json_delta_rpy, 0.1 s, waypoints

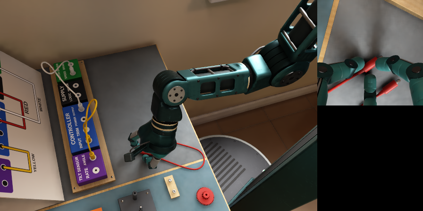R 212 331 21, 24 13 -96, 83 -54 14, 19, tips 0 -18 153, 15 9 152, -16 9 152. Base. Camera -5 544 757, 35 -39 -85, -68 -73 6

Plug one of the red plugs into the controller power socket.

{"arm": {"position": {"x": 2.1, "y": -0.4, "z": -4.1}, "rotation": {"roll": -0.6, "pitch": 1.2, "yaw": -0.3}, "thumb": {"thumb_x": 0.0, "thumb_y": 0.9, "thumb_z": -1.0}, "index": {"index_x": 1.7, "index_y": 1.4, "index_z": 2.3}, "middle": {"middle_x": 0.7, "middle_y": -0.4, "middle_z": -0.9}}, "base": {"forward": 0.8, "left": 0.0, "turn_left": 0.0}}
